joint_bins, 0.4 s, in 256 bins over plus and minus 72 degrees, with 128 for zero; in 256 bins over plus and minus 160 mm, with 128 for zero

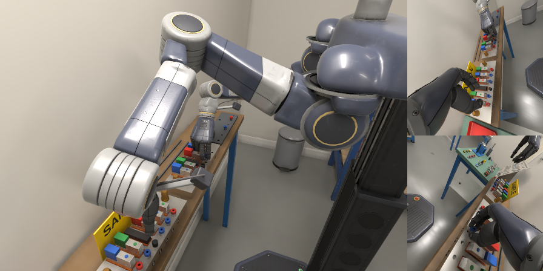R joints 36 48 -77 95 75 -79 -49, 399 -22 52, 0 -2 -100, -14 99 -2, 7, tips 15 34 124, 24 55 125, 6 57 125, -10 43 55, -22 42 51. L joints 5 108 107 97 -90 -105 -152, 368 395 179, 0 0 -100, -57 82 0, 27, tips 15 -26 124, 24 -67 125, 6 -67 125, -10 -40 66, -21 -39 59. Torso joints 679. Base. Camera 156 661 581, 30 -80 -52, -93 -36 2

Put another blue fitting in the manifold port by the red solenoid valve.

128 128 126 127 127 129 128 0 128 128 128 128 128 128 128 128 128 128 128 128 128 128 128 128 128 128 128 128 128 128 72 128 128 128 128 128 128 128 128 128 128 128 128 128 128 128 128 128 128 128
